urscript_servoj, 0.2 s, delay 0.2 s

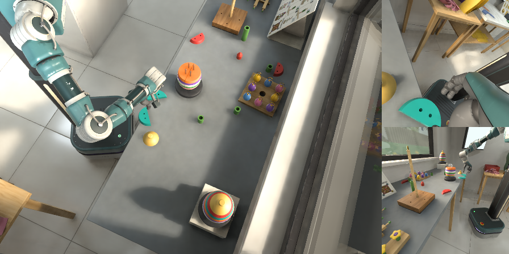R joints 41 52 -73 104 76 -100 -138, 333 -227 855, 9 -1 -100, -98 -17 -9, 58, tips 15 10 125, 24 83 125, 7 83 125, -10 40 66, -21 39 60. Torso joints 817. Base. Camera 471 -813 2061, 7 37 -93, 100 -8 4
servoj([0.7128, 0.9052, -1.2730, 1.8181, 1.3194, -1.7519, -2.4067])
rq_move(102)
set_thumb([0.015, 0.010, 0.125])
set_index([0.024, 0.083, 0.125])
set_middle([0.007, 0.083, 0.125])
set_ring([-0.010, 0.040, 0.066])
set_little([-0.021, 0.039, 0.060])
set_torso([0.817])
set_base([0.000, 0.000, 0.0000])

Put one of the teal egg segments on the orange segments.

servoj([0.6967, 0.9141, -1.2738, 1.8778, 1.2811, -1.7222, -2.3375])
rq_move(104)
set_thumb([0.015, 0.011, 0.125])
set_index([0.024, 0.082, 0.125])
set_ring([-0.010, 0.041, 0.065])
set_little([-0.022, 0.039, 0.060])
